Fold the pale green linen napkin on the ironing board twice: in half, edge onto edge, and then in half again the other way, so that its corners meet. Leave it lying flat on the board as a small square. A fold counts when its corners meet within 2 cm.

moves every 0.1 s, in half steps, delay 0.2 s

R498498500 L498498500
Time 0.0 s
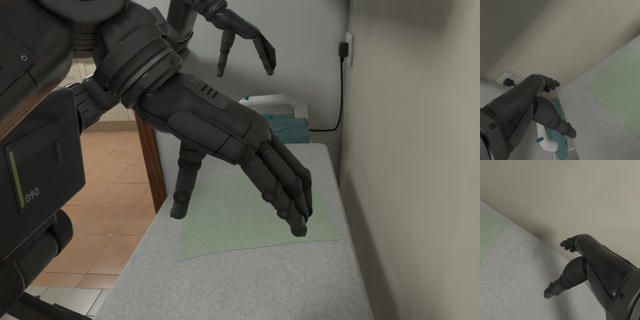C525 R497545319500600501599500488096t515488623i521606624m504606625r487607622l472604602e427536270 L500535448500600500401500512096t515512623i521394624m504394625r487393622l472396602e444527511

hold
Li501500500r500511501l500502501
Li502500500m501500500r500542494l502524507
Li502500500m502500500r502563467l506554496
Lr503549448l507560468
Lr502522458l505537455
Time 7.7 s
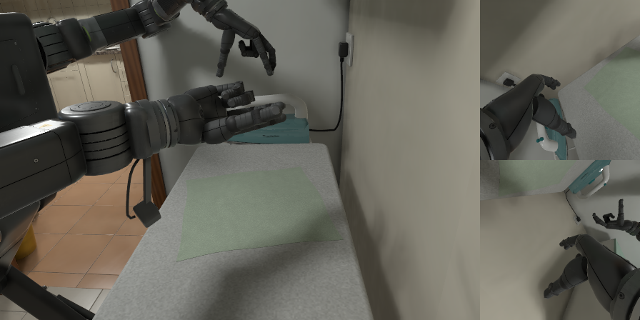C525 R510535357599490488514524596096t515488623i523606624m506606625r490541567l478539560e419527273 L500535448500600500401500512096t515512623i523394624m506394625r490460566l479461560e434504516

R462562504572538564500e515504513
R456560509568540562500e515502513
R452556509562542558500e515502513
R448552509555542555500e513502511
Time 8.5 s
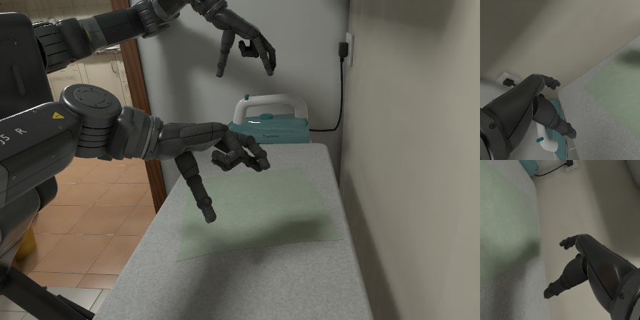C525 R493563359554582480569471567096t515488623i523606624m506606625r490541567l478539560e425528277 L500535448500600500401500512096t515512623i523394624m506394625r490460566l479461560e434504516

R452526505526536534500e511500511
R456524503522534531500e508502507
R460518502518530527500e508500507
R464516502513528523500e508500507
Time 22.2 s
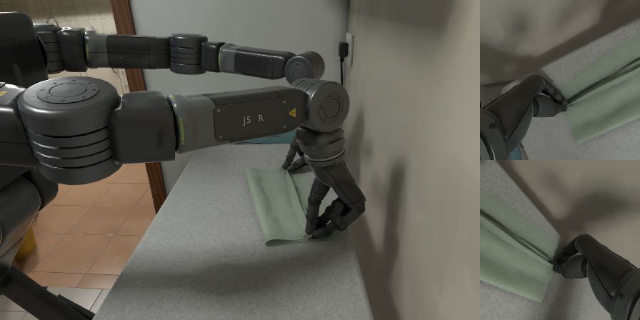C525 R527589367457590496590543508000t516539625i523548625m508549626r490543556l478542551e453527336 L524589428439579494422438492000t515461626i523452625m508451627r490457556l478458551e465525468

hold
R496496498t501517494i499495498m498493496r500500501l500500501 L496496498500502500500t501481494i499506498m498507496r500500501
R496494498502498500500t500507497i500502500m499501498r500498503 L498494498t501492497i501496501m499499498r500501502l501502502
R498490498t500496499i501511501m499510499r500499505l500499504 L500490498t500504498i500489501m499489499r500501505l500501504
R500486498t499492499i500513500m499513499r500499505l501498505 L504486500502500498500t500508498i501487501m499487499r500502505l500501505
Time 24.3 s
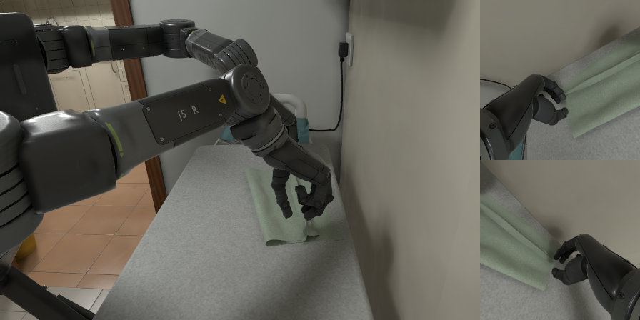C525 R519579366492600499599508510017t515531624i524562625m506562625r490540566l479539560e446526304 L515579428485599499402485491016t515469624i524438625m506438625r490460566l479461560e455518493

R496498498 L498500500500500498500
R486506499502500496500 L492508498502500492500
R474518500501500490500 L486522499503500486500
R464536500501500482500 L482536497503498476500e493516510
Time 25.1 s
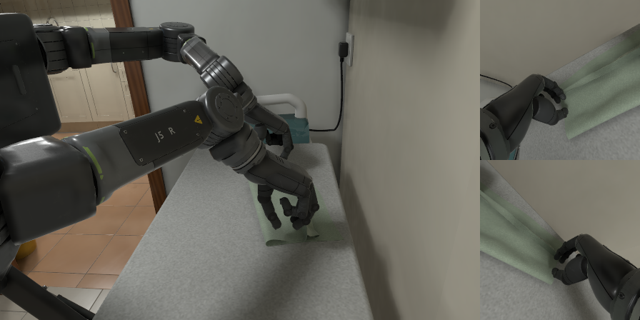C525 R513585366502600500599498510017t515531624i524562625m506562625r490540566l479539560e442531299 L513585428500600500400500490016t515469624i524438625m506438625r490460566l479461560e454521495

R502504500
Rt500501500
hold
hold
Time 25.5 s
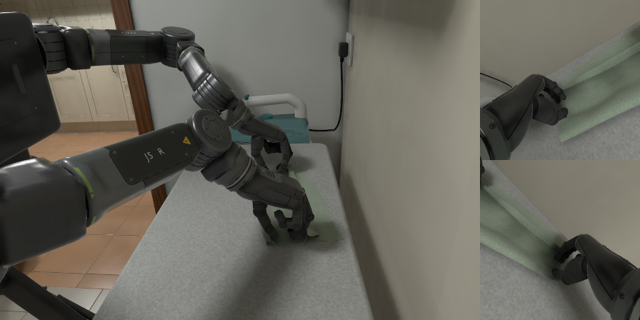C525 R513589367508600501599492510017t515531624i524562625m506562625r490540566l479539560e441534298 L513589427509600501401509490017t515469624i524438625m506438625r490460566l479461560e453524495

Li499497500m499497500
Li499493501m499496500
Lm499494502
Li499493501m499494502
Li499493501m499494502
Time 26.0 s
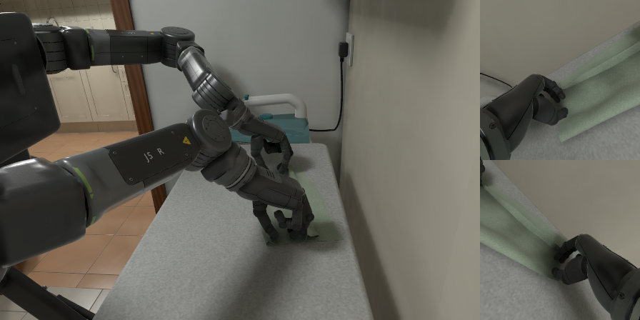C525 R513589367508600501599492510016t515531624i524562625m506562625r490540566l479539560e441534298 L513589427509600501401509490020t515469624i523433626m505435625r490460566l479461560e453524495

Li498493501m500493502
Li498493500m500493501
Li499493500m500493501
Li500493500m500493501
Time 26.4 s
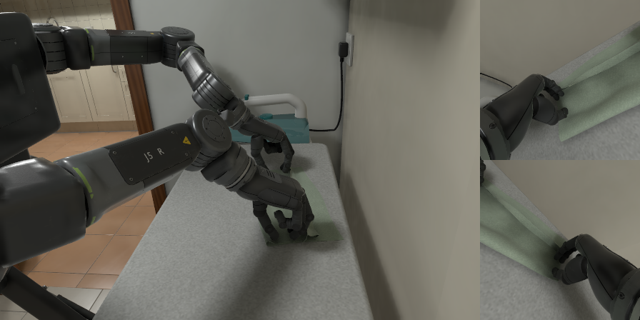C525 R513589367508600501599492510016t515531624i524562625m506562625r490540566l479539560e441534298 L513589427509600501401509490029t515469624i521424627m505427628r490460566l479461560e453524495

Li500493500m500493501
Li500493500m500493501
Li500493500m500493501
Li500493500m500493501
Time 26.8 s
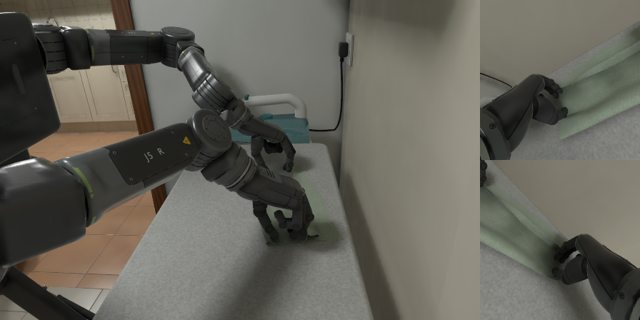C525 R513589367508600501599492510016t515531624i524562625m506562625r490540566l479539560e441534298 L513589427509600501401509490035t515468624i521415627m505421629r490460566l479461560e453524495

Li500493499m500493501
Li500493499
Ri499503500m499503500 Li501493499m500493501
Ri499507501m499504500 Lt500501501i501493499
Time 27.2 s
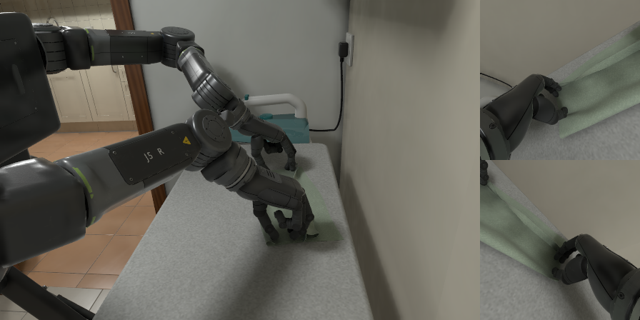C525 R513589367508600501599492510016t515531624i524562625m506562625r490540566l479539560e441534298 L513589427509600501401509490041t515468624i521406627m505417630r490460566l479461560e453524495

Rm499506502 Li501493498m500493500
Ri499507501m499506502 Li500493498m499493500
Ri498507501m499506502 Li500493498m499493500
Ri498507501m500507502 Li500494498m500493500
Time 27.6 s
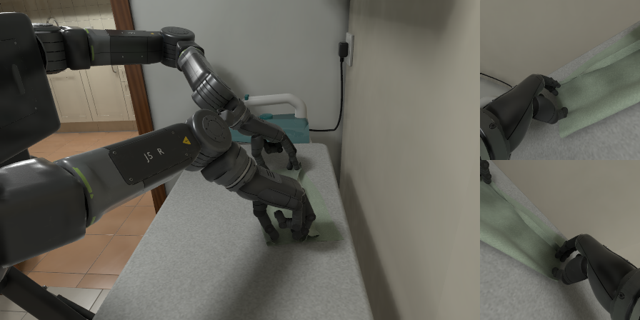C525 R513589367508600501599492510022t515532624i523569626m505568626r490540566l479539560e441534298 L513589427509600501401509490049t515468624i522397625m505410630r490460566l479461560e453524495

Ri499507500m500507501 Li500495498m500494499
Ri500507500m500507501 Lm500494499
Ri500507500m500507501 Li500497499m500495499
Ri500507500m500507501 Li500497499m500495499
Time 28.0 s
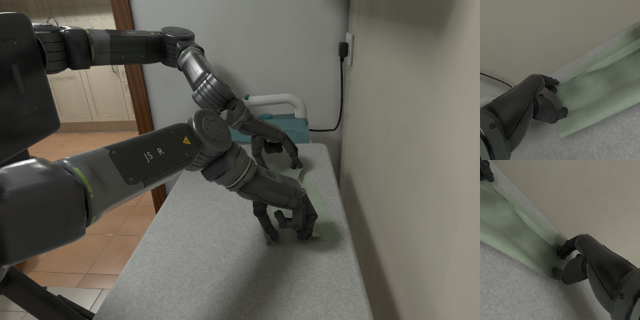C525 R513589367508600501599492510031t515531624i521578627m505576628r490540566l479539560e441534298 L513589427509600501401509490058t515468624i522389622m504402630r490460566l479461560e453524495

Ri500507500m500507501 Lm500495499
Ri500507500m500507501 Lm500495498
Ri500507499m500507500 Lm500496498
Ri500507499m500507500 Lm500495498
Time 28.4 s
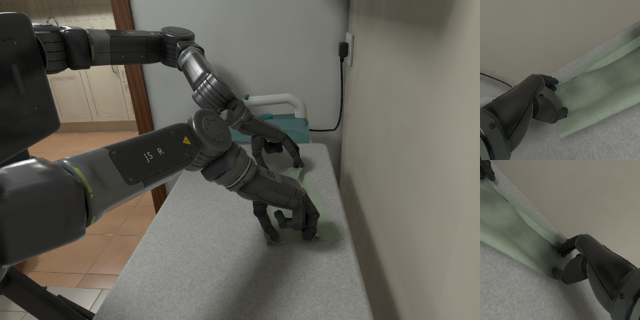C525 R513589367508600501599492510039t515532624i521587627m505585630r490540566l479539560e441534298 L513589427509600501401509490062t515468624i522386621m504395628r490460566l479461560e453524495

Ri500507499m500507500 Lm500494498
Ri500507499m500507500 Lm500494498
Ri501507499m500507500 Lm500495498
Ri501507498m500506499 Lm500496498
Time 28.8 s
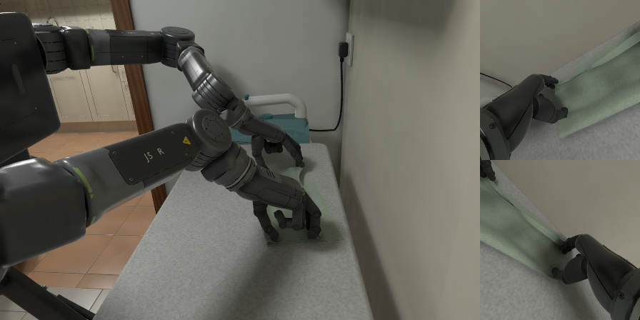C525 R513589367508600501599492510049t515531624i521596626m504593630r490540566l479539560e441534298 L513589427509600501401509490066t515468624i522386621m504389626r490460566l479461560e453524495

Ri501507498m500505499
Ri500507498m500505499
Ri500506498m500505499
R498486500i500506497m500505498 L498486500
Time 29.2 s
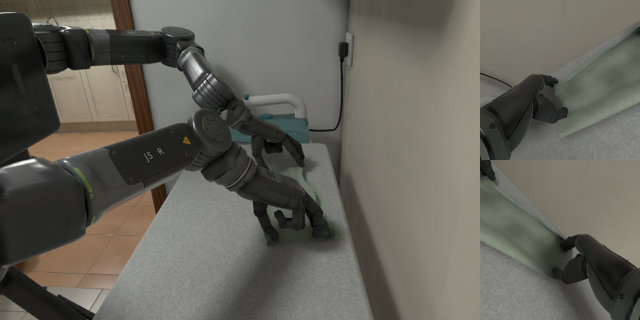C525 R513589367508600501599492510057t515531624i522606624m504601629r490540566l479539560e441534298 L513589427509600501401509490068t515468624i522386621m504384623r490460566l479461560e453524495

R498464500i500503499m500504499 L498466500
R498448500i500503499m500505499 L498450500
R498448498i500503499m500505499 L498448500
R498464498i500503498m500504498 L496464500
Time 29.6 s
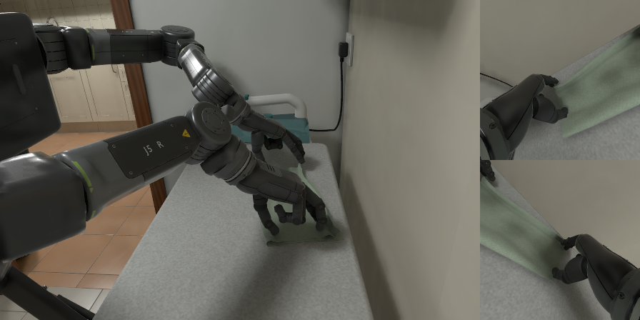C525 R513585367508600501599492510063t515532624i522611622m504607628r490540566l479539560e441532297 L513585428509600502401509490069t515468625i522386621m504384623r490460566l479461560e453523496

Rm500503498 L498480498
R498496500i500502499m500504498
Ri500497501m500505498 L500498498
Ri500497501
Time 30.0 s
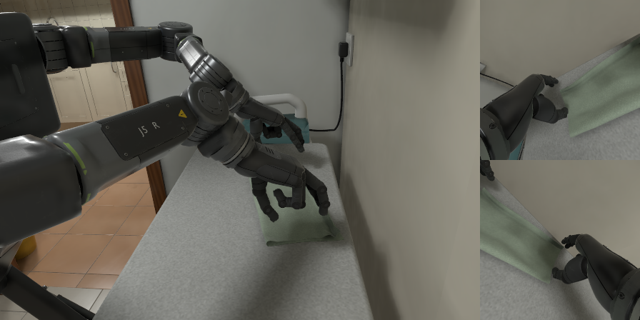C525 R513580367508600501599492510067t515532624i522614620m504612626r490540566l479539560e441529297 L513580428509600501401509490069t515468625i522386621m504384623r490460566l479461560e453520497

Ri502483505m502487501 Li502517505m502514502
R502498500i502480504m502480501 Li502522505m502520502
R508498500i501480503m501482501 L502498500i501521503m502518501
R512498499i500486500m500489500 L504498500i500513500m501512500
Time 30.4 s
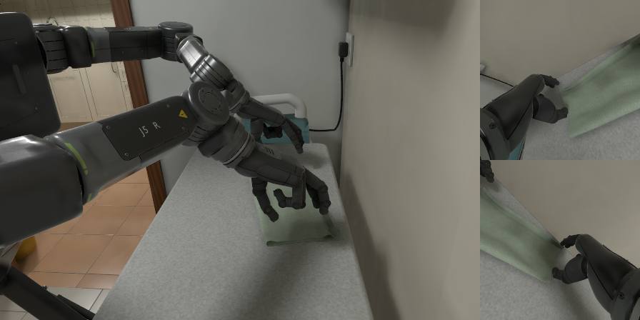C525 R513580367508600501599492510059t515532624i523603624m506607625r490540566l479539560e441529297 L513580428509600501401509490060t515468625i523396624m505392625r490460566l479461560e453520497

R514498499i500488500m500489500 L506498500i500512500m500512500
R516498499500500500500i500488500m500488500 L506498500500500502500i500512500m500512500
R518500501t500496500i500488500m500488500 L508500502t500503500i500512500m500512500
R518500501i500488500m500488500 L508498502i500512500m500512500
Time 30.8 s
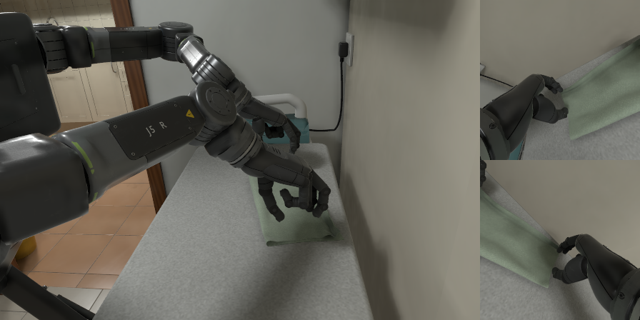C525 R516580367508600501599492510039t515532624i524582625m506589625r490540566l479539560e442529298 L514580428508600501401508490040t515469625i523417625m506411625r490460566l479461560e453520496

R518500499i500488500m500488500 L508500502i500512500m500512500
R516498499500500502500t500497500i500493500m500488500 L506498500t500502500i500511500m500512500
R516498501i500495500m500488500 L506500500i500505500m500512500
R516498499t500502499i500499499m500500499 L506498502498500500500t500499500i500501500m500501500
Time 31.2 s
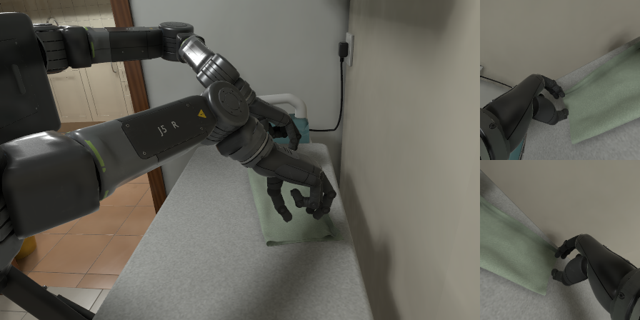C525 R520580367507600501599493510027t515528624i524567626m506573625r490540566l479539560e443529300 L516580428507600501401508490027t515471625i523432625m506427625r490460566l479461560e454520496

R516500499t500499500i500499500m500499500 L506500502t500492498i500502499m500500499r500500499l500500499
R516500499t500503500i500498500m500496500 L506498502t500497500i500502500m500504500r500499500l501500500
R514498501m500496500 L506498500500500502500t500497499i500502500m500504500
R510498499500502500500t500501500i501500500 L504498500t501494498i500504499m500506499r500499498l500499498
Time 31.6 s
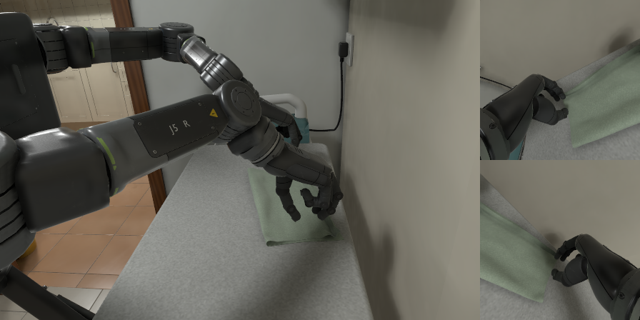C525 R523580367506600501599494510024t515527624i524564625m506568625r490540566l479539560e444529303 L518580428507600501401507490019t515468624i523436625m506432625r490460566l478461559e454520496

R506498500t500505499i500497499m500498499l500500499 Lt500501500i500501500m500502500r500501500l500499500
Rt500500501i500499500m500499500l500500501 Lt500499500i500501500m500501500r500501500
Rt500501500l500500501 Lt500495499i500502499m500502499r500500498l500500499
Rt501506498i499497499m500497499r500500499l500500499 Lt500503501i500499500m500500501r500500501l500501501
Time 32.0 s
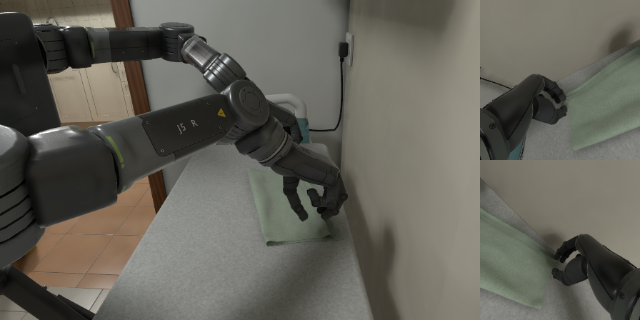C525 R526581367506600500599494509016t515531624i524562625m506563625r490540566l479539559e445529305 L519581429506600501401506490012t516466623i524439625m506438625r490460565l479460559e454520495

Rt500501500i500501500m500499500r500500501l500500499 Lm500499501
hold
R498506498r500500501l500500501 L500506500
R498516498 L500516500
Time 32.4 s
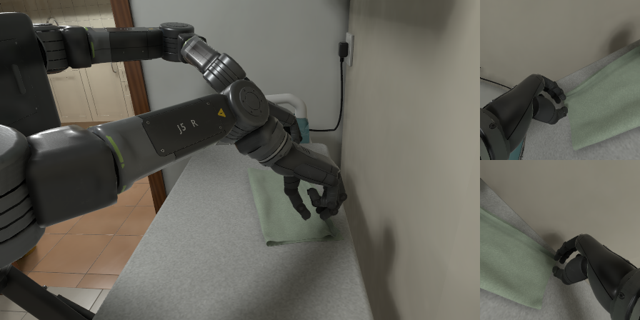C525 R526581367506600500599494510013t515533624i523561625m506562625r490540566l479539559e445529305 L519581429506600501401506490015t515468624i524438625m506438626r490460566l479461560e454520495

R496528498 L498528498
R496536498 L498536498
R498536498e498514504 L498534498
R498526500 L498524498
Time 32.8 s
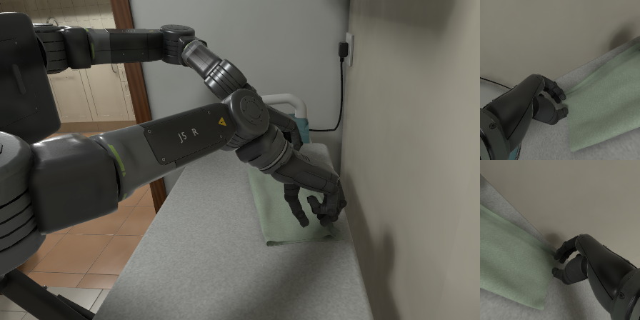C525 R525585367506600500599494510016t515531624i524562625m506562625r490540567l478539560e445531305 L519585429506600501401506490016t515469624i524438625m506437626r490460566l479461560e454522495

R498512498 L500512498
hold
R498500498
hold
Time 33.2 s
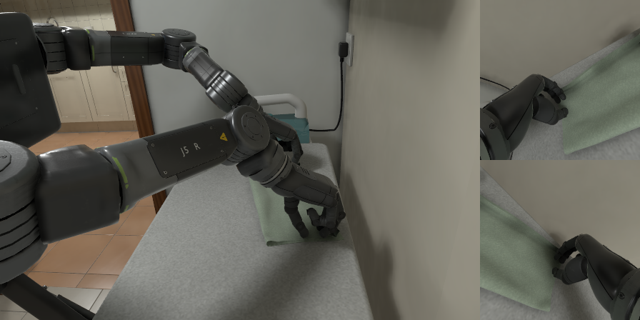C525 R525589367506600500599494510016t515532624i524562625m506562625r490540567l478539560e445533306 L519589429506600500401506490017t515469624i524438625m506437626r490460566l479461560e454525494

R498500498500498500500t500499500
R498500498 Lt500499500
hold
Li499497500m499497500
Li499494501
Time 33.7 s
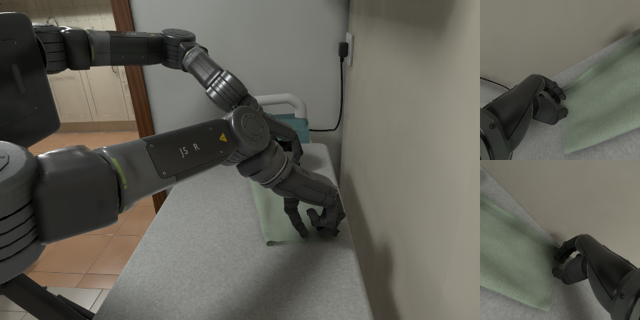C525 R525589367506600501599494510015t515532624i524562625m506562625r490540567l478539560e445533305 L519589429506600500401506490017t515469624i524438625m506437626r490460566l479461560e454525494

Li499494501m499497499
Li499494501m499497499
Rt500498500 Li498495501m499496500
Li498495500m499495501
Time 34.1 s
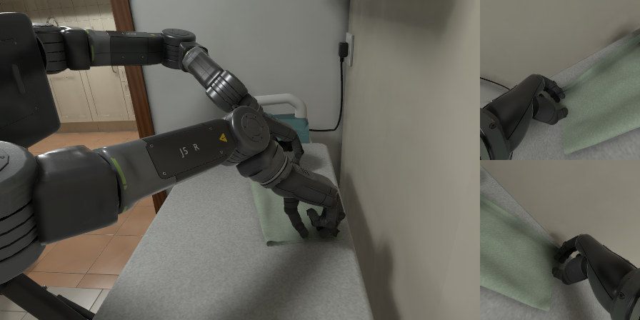C525 R525589367506600501599494510015t515532624i524562625m506562625r490540567l478539560e445533305 L519589428506600500401506490020t515469624i523433626m505435625r490460566l479461560e454525494

Rt499498501 Li499496500m500495501
Rt499497501i500501500 Li500496500m500495500
Rt500503500i500499500m500499500r500500499l501500499 Li500495500m500496500
Rt500507498i499496499m500496499r500500497l501500497 Lm500495500
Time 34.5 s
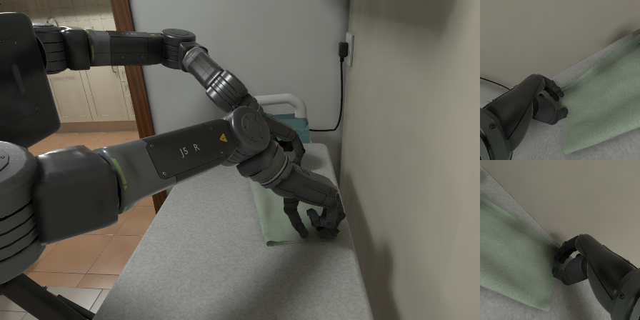C525 R525590367506600501599494510016t515532624i524562625m506562625r490540567l478539560e445533306 L519589428506600500401506490026t515469624i520427626m504429626r490460566l479461560e454525494

Rt500506498m500497499 Li500496500m500495500
Rt500503499i500498500r500500497l501500497 Li500495500m500495500
Rt500499500r500500497l500500498 Lm500495500
Rt500497501i500501501m500501501l500501498 Li500496500m500495500
